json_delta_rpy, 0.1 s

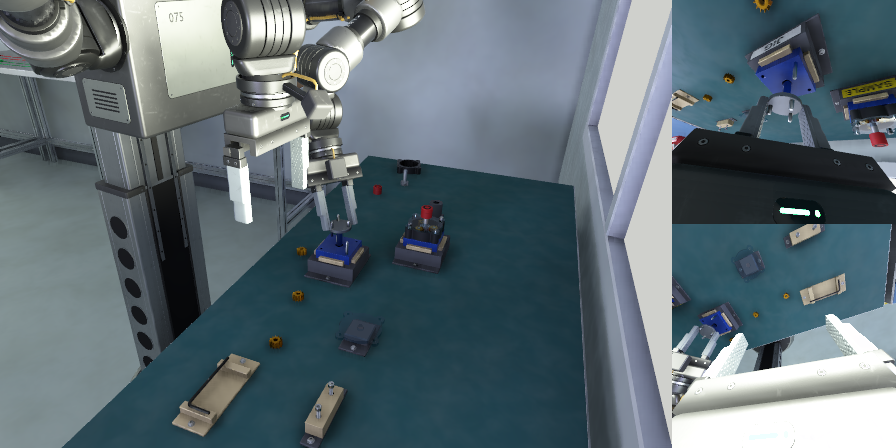R 509 -287 256, 0 0 -100, 0 -100 0, 110. L 473 -46 98, 39 -26 -88, 55 83 0, 44. Base. Camera 864 -739 515, -44 77 -47, 86 50 1

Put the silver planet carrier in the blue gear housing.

{"left": {"position": {"x": -0.2, "y": 0.3, "z": -1.2}, "grip": 0.31}}
